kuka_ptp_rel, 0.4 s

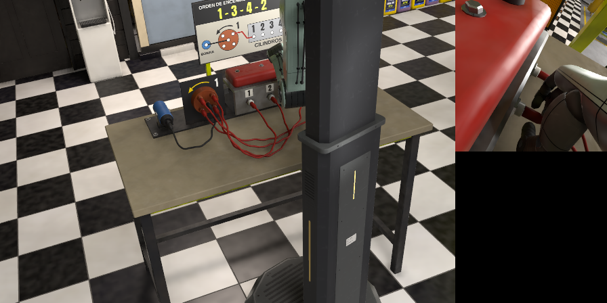R joints 30 0 95 -26 -81 80, 440 -296 51, 19 9 -98, -28 -95 -14, 16, tips 22 32 129, 23 81 130, 8 52 87, -14 50 77. Torso joints 845. Base. Camera -1036 964 1074, 71 -43 -55, -57 -82 -9

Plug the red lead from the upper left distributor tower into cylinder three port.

PTP_REL {A1 1.54, A2 -2.05, A3 8.46, A4 0.71, A5 -5.04, A6 -4.20}
GRIP(15.7)
SET_middle({middle_x 0.0, middle_y 0.0, middle_z 1.1})
SET_ring({ring_x 0.0, ring_y -1.3, ring_z 0.7})
